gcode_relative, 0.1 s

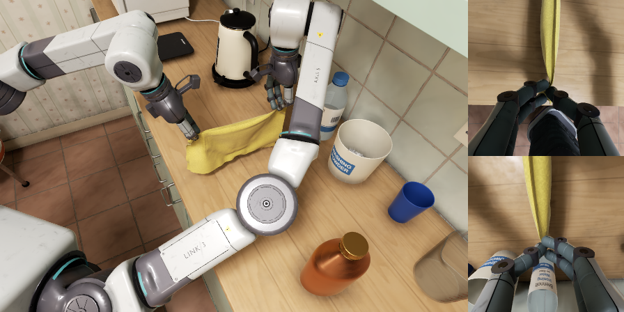R 687 -449 177, 4 -5 -100, 71 71 -1, 0, tips 0 -8 146, 12 2 146, -12 5 147. L 516 -277 178, 21 -31 -93, -72 -70 7, 0, tips 0 8 147, 12 -4 148, -12 -5 147. Camera 88 -501 700, 59 16 -79, 31 -95 3

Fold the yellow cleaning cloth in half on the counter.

T1 G91 G1 X-6.1 Y-5.9 Z1.1 A0.0 B-0.6 C0.0 S0.4
T2 G91 G1 X-6.4 Y-6.2 Z1.5 A-1.4 B0.1 C0.0 S0.0
